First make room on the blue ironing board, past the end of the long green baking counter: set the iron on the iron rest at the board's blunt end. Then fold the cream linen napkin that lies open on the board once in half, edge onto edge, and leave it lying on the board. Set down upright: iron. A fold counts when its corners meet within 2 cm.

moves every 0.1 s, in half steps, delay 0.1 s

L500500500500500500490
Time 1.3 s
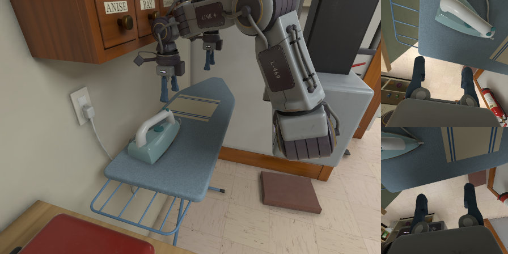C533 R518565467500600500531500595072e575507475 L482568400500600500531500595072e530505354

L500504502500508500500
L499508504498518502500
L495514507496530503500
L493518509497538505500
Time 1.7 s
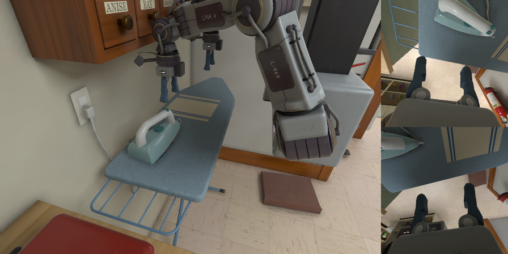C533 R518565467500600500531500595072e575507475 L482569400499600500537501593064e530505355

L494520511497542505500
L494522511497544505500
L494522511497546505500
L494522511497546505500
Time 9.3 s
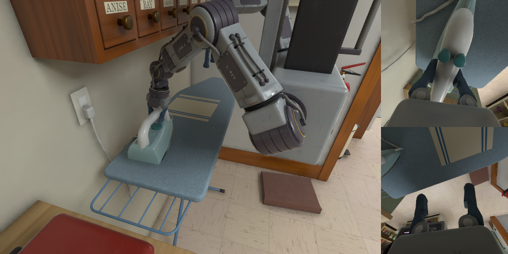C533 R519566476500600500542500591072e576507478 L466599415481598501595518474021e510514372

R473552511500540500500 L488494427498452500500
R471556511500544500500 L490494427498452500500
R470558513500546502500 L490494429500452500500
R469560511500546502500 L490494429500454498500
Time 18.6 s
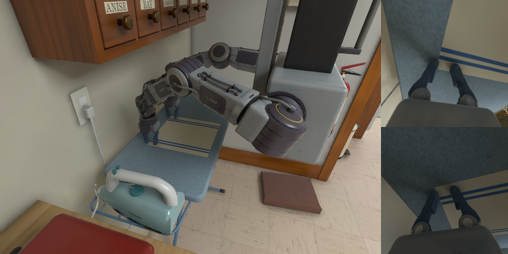C533 R475633481501600500595499469022e529554470 L457633427501600500595499469022e496547386

hold
hold
hold
hold
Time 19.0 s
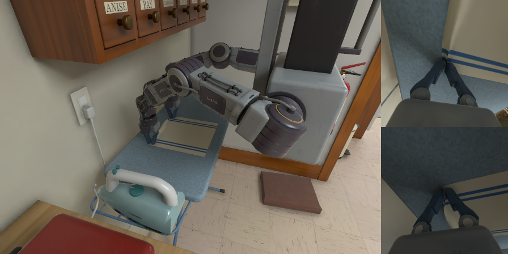C533 R476633481500600500595500469001e529555470 L457633427500600500595500469002e496547386

hold
hold
R500498500 L500500500
R506484497 L506486497
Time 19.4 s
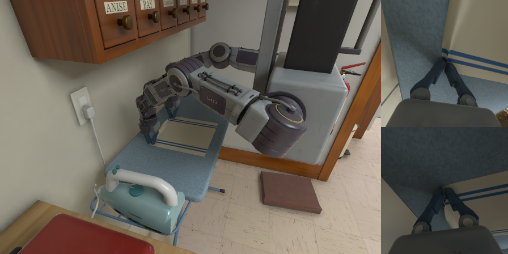C533 R476633482500600500595500469001e529554470 L457633427500600500595500469002e496547386

R512466496 L512468496
R517454495 L517454495
R519452495 L517452495
R513466496 L513466496
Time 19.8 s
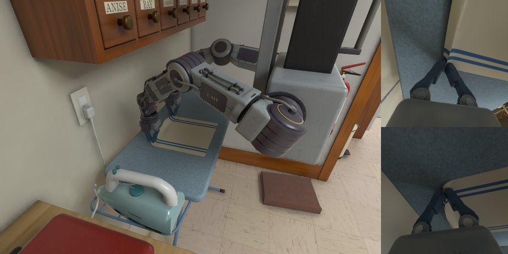C533 R477629481500600500595500469001e531550473 L459629426500600500595500469002e497543385

L508482497
hold
hold
hold
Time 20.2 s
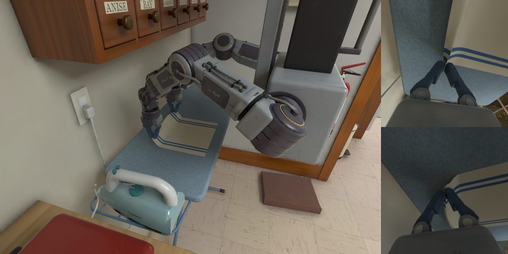C533 R479625480500600500595500469001e532546474 L461625426500600500595500469002e498538384

hold
hold
R500500502
hold
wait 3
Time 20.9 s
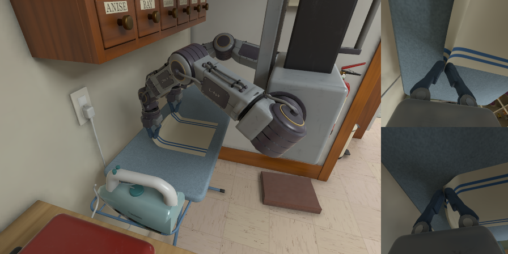C533 R479625481500600500595500469001e532546474 L461625426500600500595500469002e498538384

R515486495 L515484495
R533468490 L533466490
R558450482 L558450482
R579444475 L577444475e529420465
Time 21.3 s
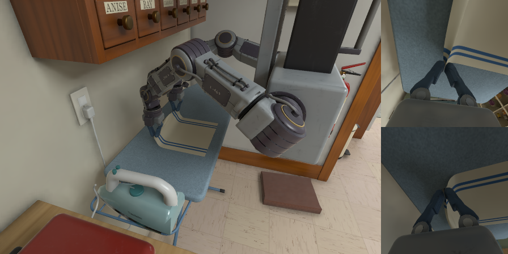C533 R482622480500600500595500469001e534544476 L464622425500600500595500469002e499535383

R596450468e576452564 L594450468e532420458
R608460466 L606460466
R612476465 L613478463
R614492465 L615492463
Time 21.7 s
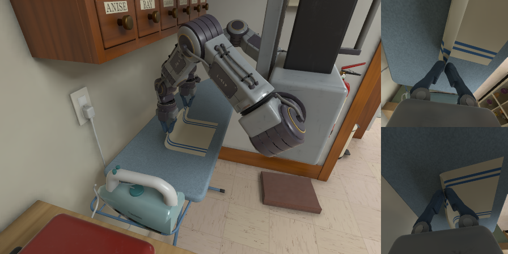C533 R497614475499600500595501469001e546535486 L479614420499600501595501469002e504522377

R613512463 L613512463
R611528463 L611528463
R604550467 L604550465
R594566470 L594564468
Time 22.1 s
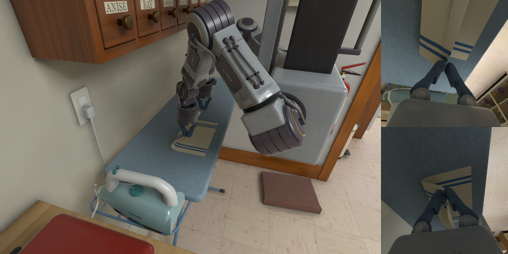C533 R516616469499600500595501469001e557534495 L498616414499600500595501469002e509515373

R581572472 L579570473
R567568479 L565568479
R548556484e496538515 L546556484e480538528
R531544491 L531544491e472538515
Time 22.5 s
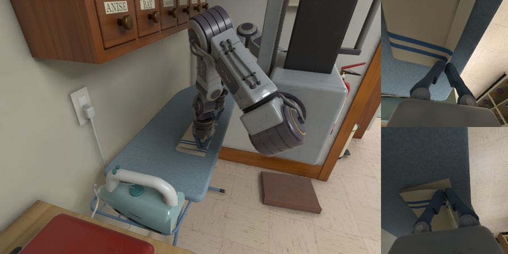C533 R529628464500600500595500469001e560539499 L511627409500600500595500469002e509519378

R515526495 L515526495e474528504
R506512497
hold
hold
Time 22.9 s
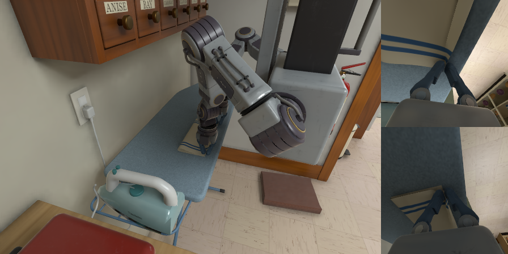C533 R532632463500600500595500469001e559543500 L514632408500600500595500469002e506524380

hold
R500500500500500500513 L500500498500500500513
hold
hold
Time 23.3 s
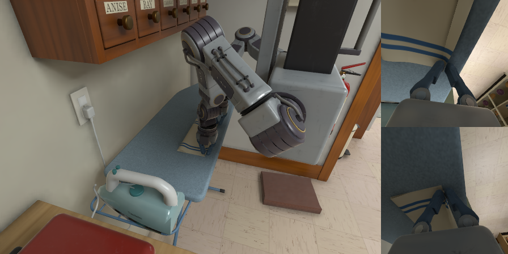C533 R532632463500600500595500469001e559543500 L513632408500600500595500469005e506524380

L500500500
hold
hold
R498498500 L500498500
R496482501 L496482503
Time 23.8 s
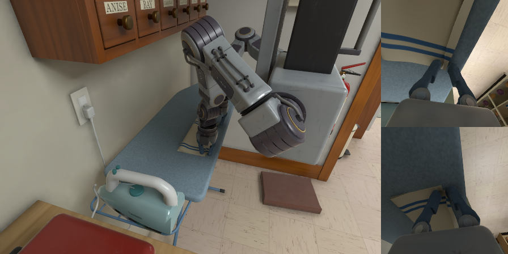C533 R532632463500600500595500469014e559543500 L513632408500600500595500469015e505524380

R490460504500500500526 L490460504500500500526
R481436507 L481436507
R471418511 L471418509
R460408513 L462408512
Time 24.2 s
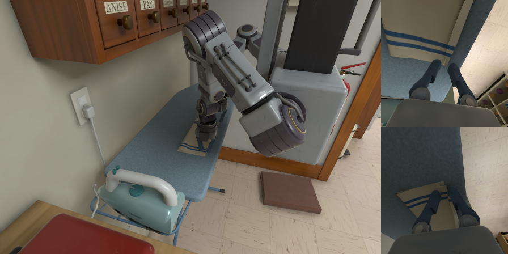C533 R530625464500600500595500469016e562538499 L512625409500600500595500469020e507518375

R456406513 L454406516
R458420513 L458420513
R465438510 L465438512
R479462506 L479462508
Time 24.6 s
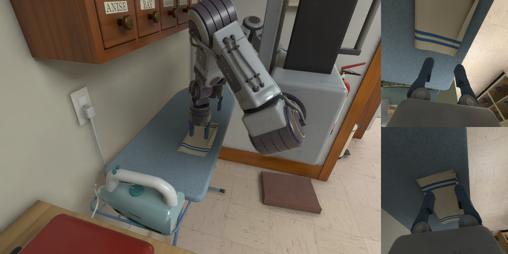C533 R523610466500600500595500469040e564531496 L505610411500600500595500469041e510511367

hold
hold
hold
hold
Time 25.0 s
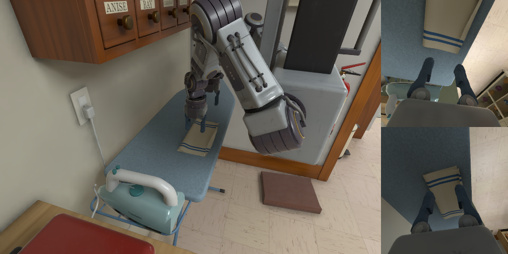C533 R521607467500600500595500469040e564529496 L503607412500600500595500469041e511510366

hold
hold
hold
hold
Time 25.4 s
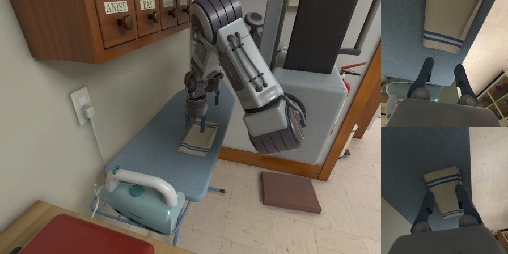C533 R521607467500600500595500469040e564529496 L503607412500600500595500469041e511510366

hold
hold
hold
hold
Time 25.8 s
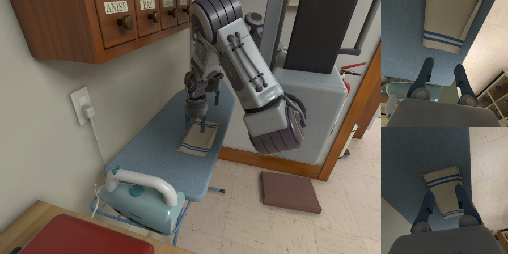C533 R521607467500600500595500469040e564529496 L503607412500600500595500469041e511510366

done
